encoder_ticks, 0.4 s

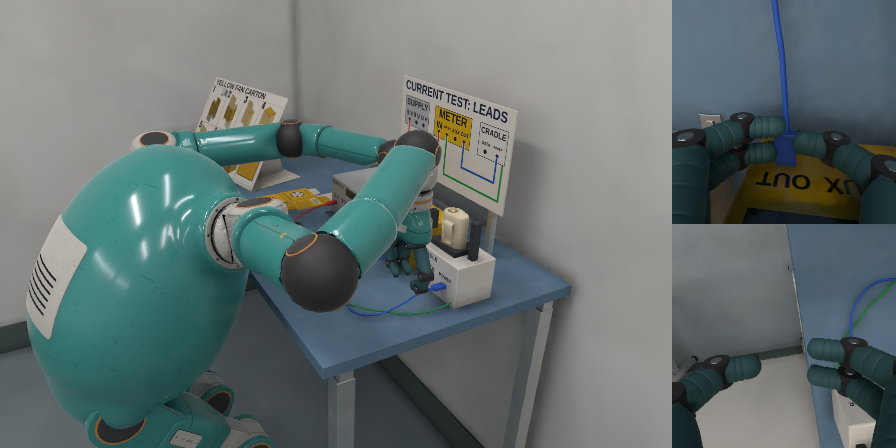R joints 120 136 -68 133 119 -100 -44, 279 -416 152, 0 0 -100, 30 95 0, 33, tips 0 -26 129, 12 25 130, -12 25 130. L joints 125 14 -72 69 95 -88 -20, 468 -180 34, -4 -11 -99, 21 97 -12, 7, tips 0 15 129, 12 -7 130, -12 -12 131. Torso joints 329. Base. Camera -330 -1010 668, 55 72 -43, 80 -60 1
3417,3597,1278,3564,3408,912,1547,33,0,-26,129,12,25,130,-12,25,130,3474,2212,1225,2831,3124,1050,1815,7,0,15,129,12,-7,130,-12,-12,131,329,0,0,2048

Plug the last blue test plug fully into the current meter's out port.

3417,3596,1277,3562,3407,913,1546,34,0,-26,130,12,25,131,-12,25,131,3473,2213,1225,2833,3119,1052,1819,0,0,-5,116,12,9,120,-12,6,121,329,0,0,2048
